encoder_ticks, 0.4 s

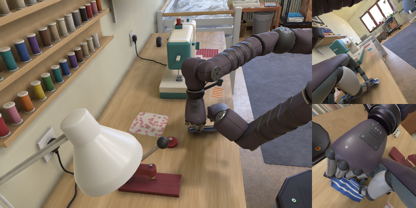R joints -5 82 55 48 -64 78 -51, 705 53 48, 6 -42 -91, -13 90 -42, 0, tips 16 34 139, 15 49 140, 7 37 66, -9 36 58, -23 36 52. L joints 17 50 10 101 -126 -45 42, 621 40 47, 6 -42 -91, -13 90 -42, 0, tips 16 -35 139, 15 -49 139, 7 -38 65, -10 -36 58, -23 -35 52. Torso joints 461. Camera 677 841 674, 20 -81 -55, -98 -19 -8
1987,2978,2673,2591,1324,2938,1463,0,16,34,139,15,49,140,7,37,66,-9,36,58,-23,36,52,2246,2612,2161,3192,612,1539,2521,0,16,-35,139,15,-49,139,7,-38,65,-10,-36,58,-23,-35,52,461

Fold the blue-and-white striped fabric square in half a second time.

1987,2978,2673,2590,1324,2938,1463,0,16,42,137,16,41,137,7,37,66,-9,36,59,-23,35,53,2246,2612,2161,3192,612,1539,2521,0,16,-42,137,17,-42,136,7,-37,66,-10,-36,58,-23,-36,52,461
